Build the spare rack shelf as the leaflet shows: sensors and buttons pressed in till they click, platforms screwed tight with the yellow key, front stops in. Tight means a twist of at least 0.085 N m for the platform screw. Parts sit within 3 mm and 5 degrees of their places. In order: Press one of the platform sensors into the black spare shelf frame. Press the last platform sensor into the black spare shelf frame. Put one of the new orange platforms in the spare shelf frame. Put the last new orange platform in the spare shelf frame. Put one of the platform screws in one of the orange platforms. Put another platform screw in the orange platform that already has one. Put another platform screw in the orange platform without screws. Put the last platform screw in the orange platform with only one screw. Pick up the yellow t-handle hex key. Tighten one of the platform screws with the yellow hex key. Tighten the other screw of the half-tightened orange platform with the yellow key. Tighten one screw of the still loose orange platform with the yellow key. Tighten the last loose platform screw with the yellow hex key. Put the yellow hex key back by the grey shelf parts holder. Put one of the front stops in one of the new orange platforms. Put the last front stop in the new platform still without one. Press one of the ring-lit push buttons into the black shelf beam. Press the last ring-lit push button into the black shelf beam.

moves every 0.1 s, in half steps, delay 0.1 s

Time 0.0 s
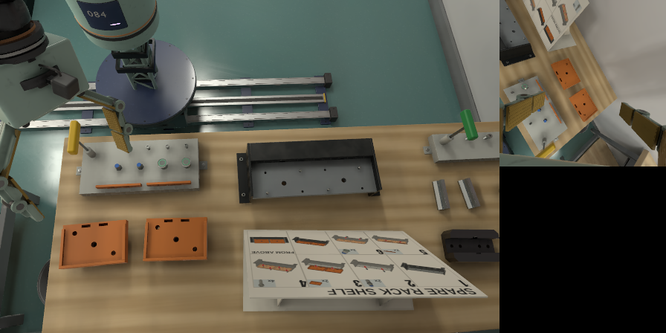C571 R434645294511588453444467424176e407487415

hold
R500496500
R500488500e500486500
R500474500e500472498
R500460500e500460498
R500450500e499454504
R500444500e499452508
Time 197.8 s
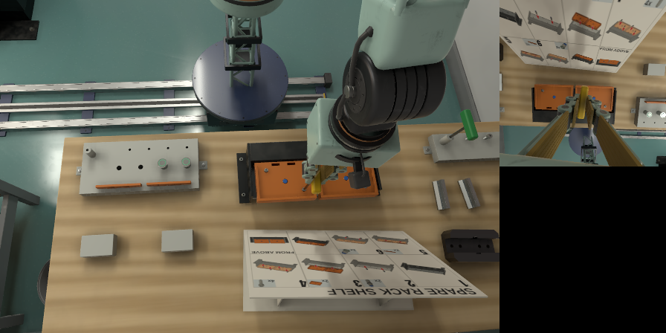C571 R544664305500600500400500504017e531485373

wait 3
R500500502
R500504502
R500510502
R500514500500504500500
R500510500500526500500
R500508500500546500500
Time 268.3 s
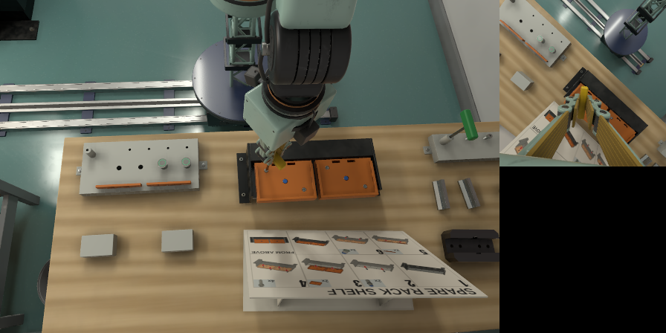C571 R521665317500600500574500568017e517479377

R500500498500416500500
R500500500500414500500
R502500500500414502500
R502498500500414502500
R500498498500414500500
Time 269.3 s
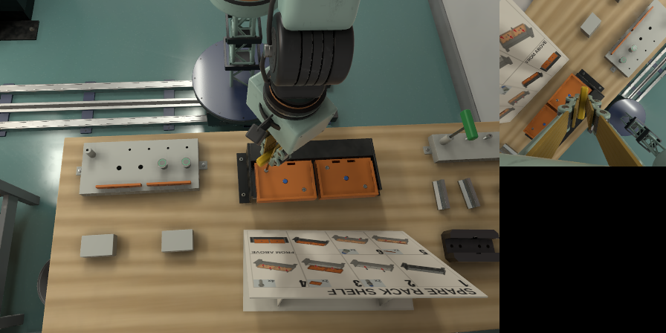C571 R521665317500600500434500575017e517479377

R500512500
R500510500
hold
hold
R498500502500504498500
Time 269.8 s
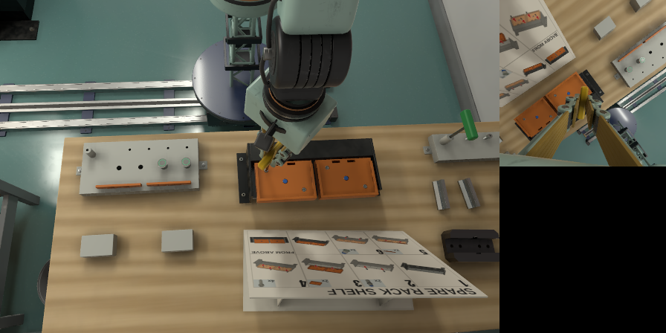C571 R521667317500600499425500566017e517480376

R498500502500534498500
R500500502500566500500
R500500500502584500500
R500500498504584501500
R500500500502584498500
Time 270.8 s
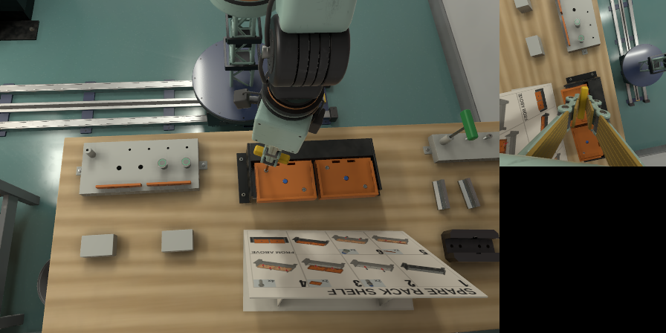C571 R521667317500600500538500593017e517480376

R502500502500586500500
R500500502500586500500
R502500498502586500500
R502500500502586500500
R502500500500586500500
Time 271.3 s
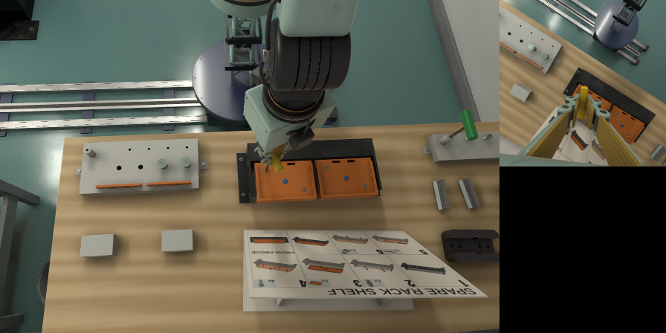C571 R521667317500600501592500539017e517480376

R502500502498586500500
R500500500500586498500
R500500502500586498500
R500500500500586498500
R500500500500586498500
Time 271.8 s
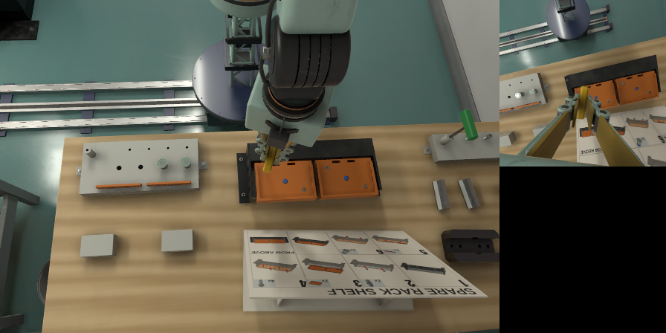C571 R521667317500600499593500463017e517480376

R502500498502586500500
R502500502500586500500
R502500500500586500500
R500500498502586498500
R498500498503586496500
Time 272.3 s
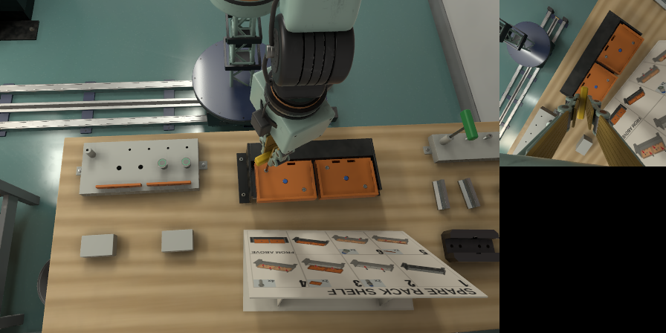C571 R521667317499600499541500409017e518480376

R500500500500586498500
R500500502498586500500
R500500500500586500500
R500500498502586500500
R498500498502586498500
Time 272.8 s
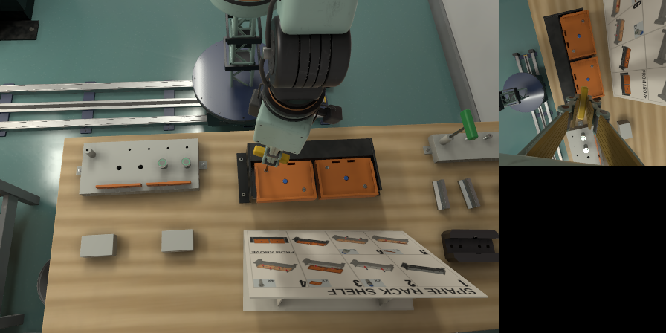C571 R521667317500600500465500406017e517480376

R502500500500588500500
R500500502500586500500
R500500502500586500500
R500498500502574500500
R500492500502536498500
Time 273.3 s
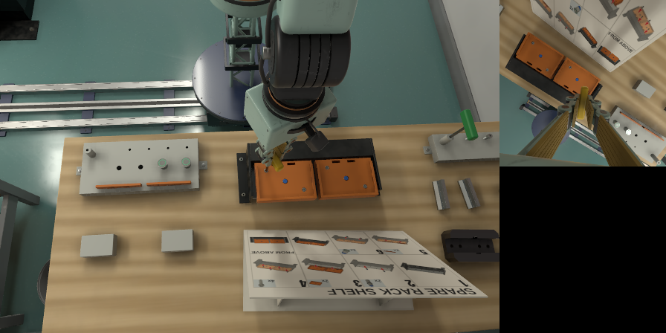C571 R521667317500600499409500458017e517480376

R502488500502492500500
R500490502500450500500
R500496500500426500500
R500500500500416500500
R500498500500416500500
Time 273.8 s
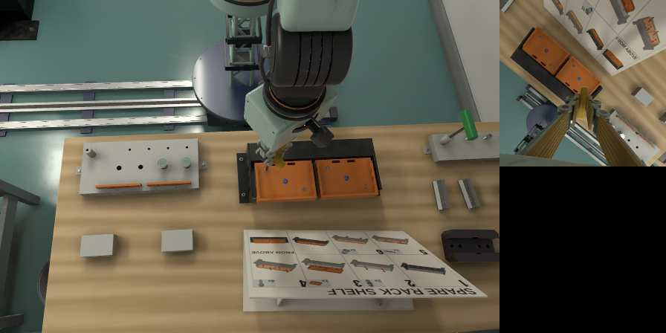C571 R521665317500600500424500434017e517479377

R500500500500416500500
R500500500500416500500
R500500500500416500500
R500500500500416500500
R500500500500416500500
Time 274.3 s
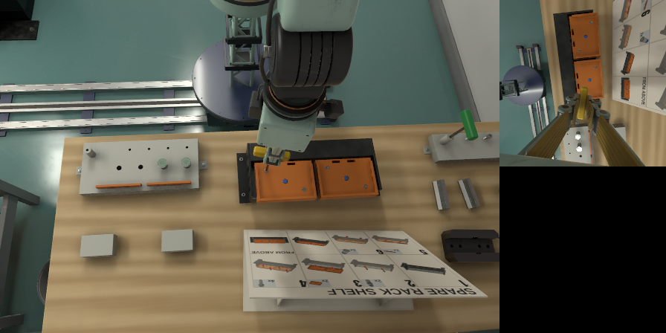C571 R521665317500600500491500400017e517479377

R500500500500414500500
R500500502500414500500
R500500502500414500500
R500500500500414500500
R500498500500416500500
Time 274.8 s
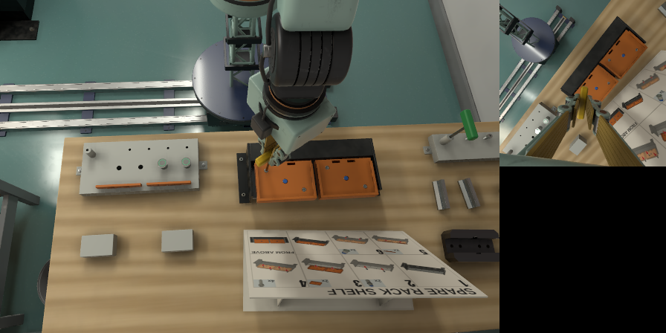C571 R521666317500600500563500423017e517479377

R498498500500416500500
R498500500500414500500
R500500500500414500500
R500500500500414500500
R500500500500414500500
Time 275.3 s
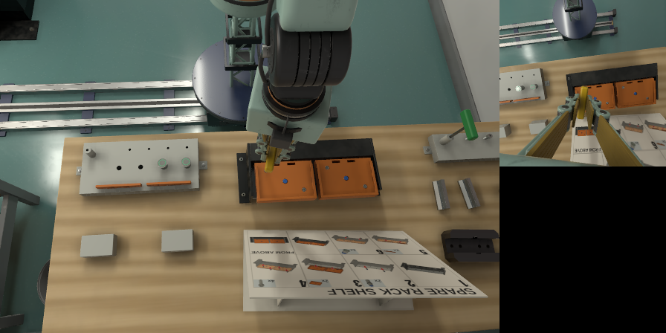C571 R521665317500600500599500489017e517479377

R498500500500414500500
R498500500500416500500
R498498502498416500500
R500500500498414500500
R500500498500414500500
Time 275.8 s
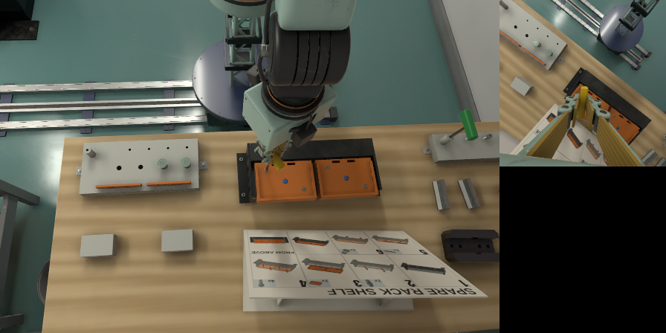C571 R520665317500600500579500561017e516479377

R502500500500414502500
R502500500500414502500
R500500500500416500500
R498500498500416500500
R500500500500414500500
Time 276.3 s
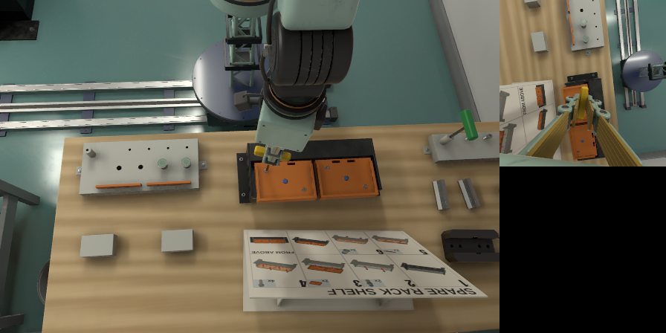C571 R521666317500600500514500599017e517479377

R500498500500414500500
R500498498500414500500
R500500498500414500500
R502500500500416500500
R500504500500432500500
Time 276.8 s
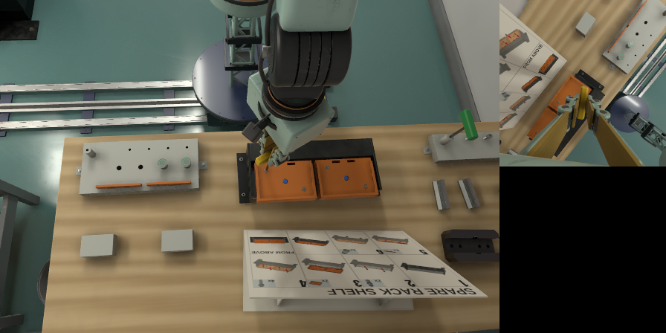C571 R521665317500600500440500580017e517479377

R500508500500462500500
R500512500
hold
hold
hold
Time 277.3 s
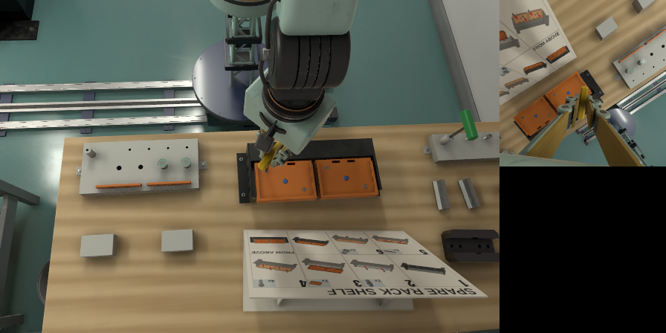C571 R521667317500600499423500564017e517480376

R498500502500532498500
R498500502500566498500
R500500500502584500500
R502500500502584500500
R500500500502582500500
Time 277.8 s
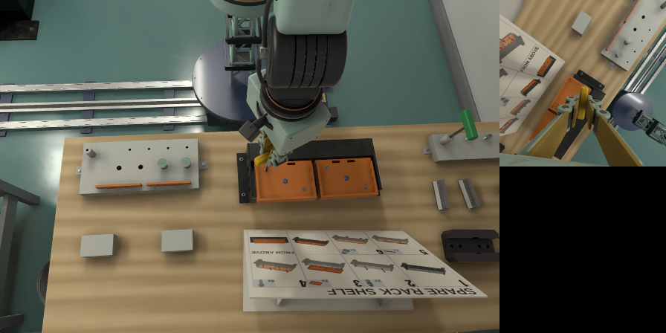C571 R521667317500600500459500591017e516480376

R500500502500582500500
R500500502500582498500
R500500500502582498500
R500500502500584498500
R502500498502584500500
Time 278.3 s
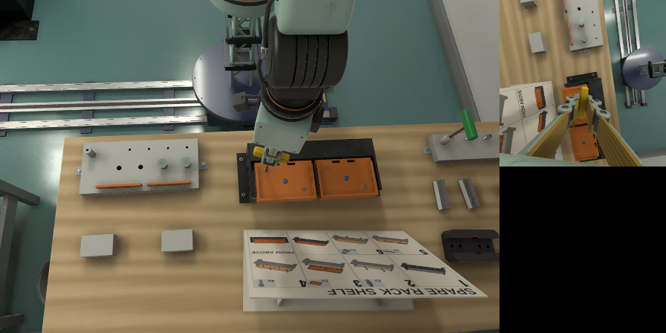C571 R520667317500600500531500595017e517480376

R502500502500584500500
R502500500500582500500
R500500500500582498500
R500500500500584498500
R500500498502584498500
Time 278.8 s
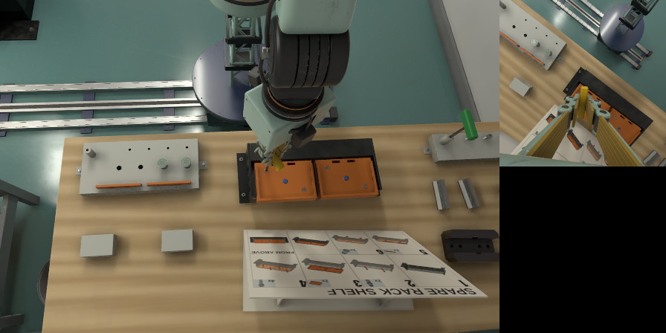C571 R521667317500600500588500548017e517480376

R500500500500584500500
R500500500500582500500
R502500500500582500500
R500500500500584500500
R500500500500584500500
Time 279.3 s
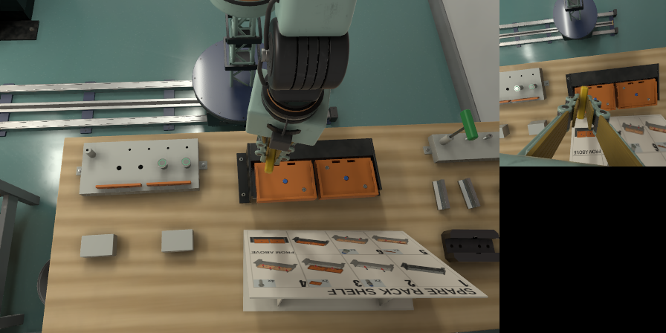C571 R521667317500600500597500474017e517480375

R502500500500584500500
R500500500500584500500
R500500500500584500500
R500500498502582498500
R502500500500582500500
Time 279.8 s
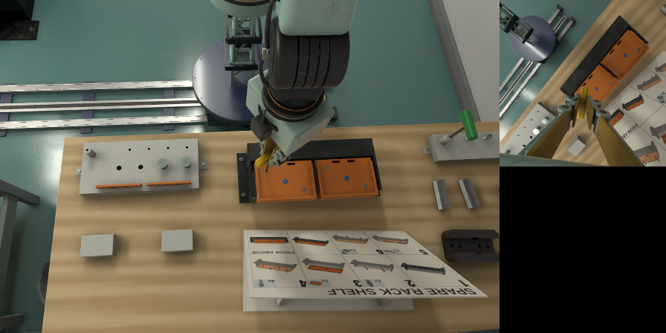C571 R521667317501600500552500415017e517480376

R502500502498584502500
R500500500500584500500
R500500498502584498500
R500500498502584498500
R502500500500584500500
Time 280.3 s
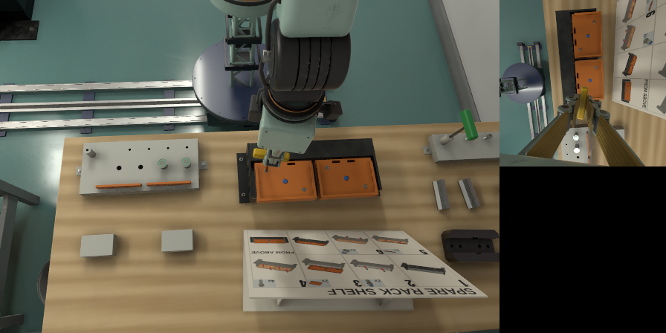C571 R521667317500600500479500402017e517480375

R500500500500582500500
R498500500500582498500
R500500500500584498500
R498500500500584498500
R500500500500580500500
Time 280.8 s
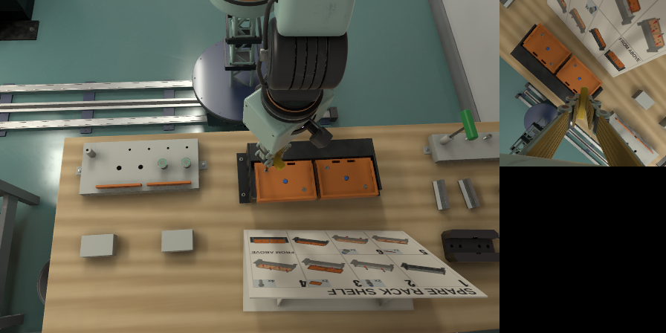C571 R521667317501600500418501443017e517480375

R500494502500546500500
R500488502500504500500
R500488498502460500500
R500496498502432500500
R502500500500418500500
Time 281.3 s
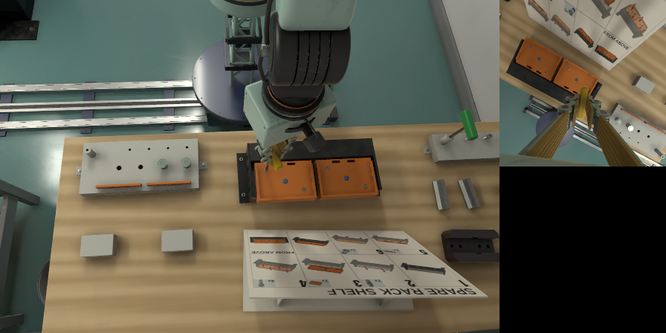C571 R521666316500600500413500451017e517479377

R500500502498416500500
R500498502498416500500
R502500500500416502500
R502500502500416502500
R500500500500416500500
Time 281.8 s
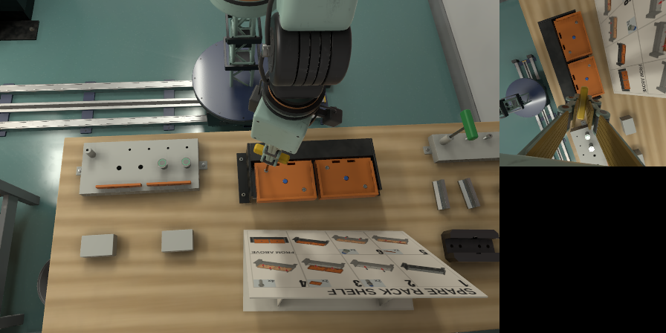C571 R521666317500600500470500404017e517479377

R498500500500416500500
R500498502500414500500
R500500502500414500500
R498500500500414500500
R498500500500416500500
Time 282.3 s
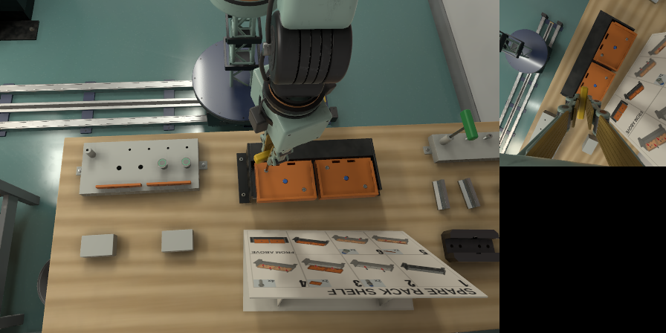C571 R521666317500600499546499411017e517479377

R500500500500416500500
R502500500500414502500
R500500500500414502500
R498498500500414500500
R498498500500414500500
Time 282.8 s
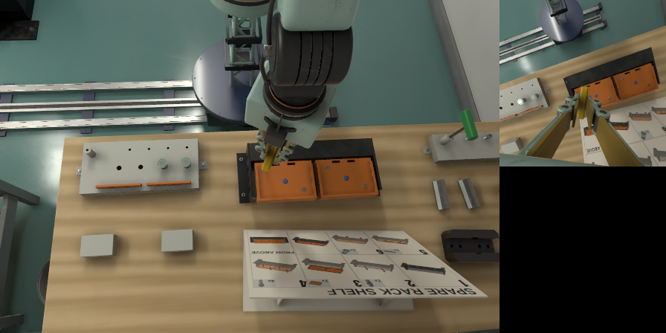C571 R521666317500600500595500468017e517479377

R500500500500416500500
R500500500500416500500
R498500500500414500500
R498500500500414500500
R500500500500416500500
